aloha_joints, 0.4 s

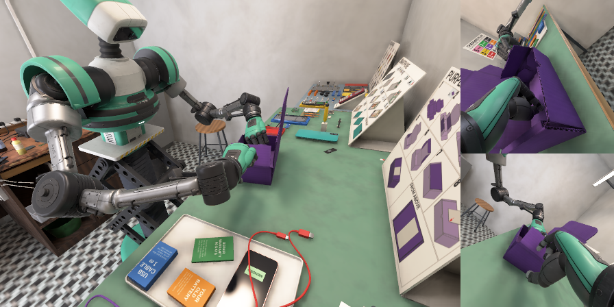R joints 49 36 -30 77 116 -81 -80, 529 -117 74, 4 57 -82, -10 82 57, 33, tips 15 14 124, 15 81 125, 7 44 74, -10 40 66, -22 39 60. L joints 34 25 -24 102 64 -69 -60, 536 63 16, 38 -16 -91, -8 98 -20, 0, tips 7 -46 122, 18 -41 122, 6 -44 74, -10 -41 66, -22 -39 59. Torso joints 230. Base. Camera 696 -570 395, -35 80 -49, 93 36 -8
[0.587, 0.442, -0.418, 1.784, 1.114, -1.206, -1.047, 0.00, 0.007, -0.046, 0.122, 0.018, -0.041, 0.122, 0.006, -0.044, 0.074, -0.010, -0.041, 0.066, -0.022, -0.039, 0.059, 0.854, 0.626, -0.523, 1.347, 2.020, -1.410, -1.388, 0.35, 0.015, 0.014, 0.124, 0.015, 0.081, 0.125, 0.007, 0.044, 0.074, -0.010, 0.040, 0.066, -0.022, 0.039, 0.060, 0.230, 0.000, 0.000, 0.000]

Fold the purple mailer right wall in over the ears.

[0.579, 0.435, -0.428, 1.753, 1.111, -1.198, -1.066, 0.00, 0.015, -0.042, 0.125, 0.017, -0.050, 0.125, 0.006, -0.043, 0.073, -0.010, -0.041, 0.065, -0.021, -0.040, 0.059, 0.854, 0.574, -0.567, 1.392, 1.950, -1.339, -1.340, 0.25, 0.015, 0.023, 0.124, 0.015, 0.074, 0.125, 0.007, 0.044, 0.073, -0.010, 0.040, 0.065, -0.021, 0.039, 0.059, 0.229, 0.000, 0.000, 0.000]
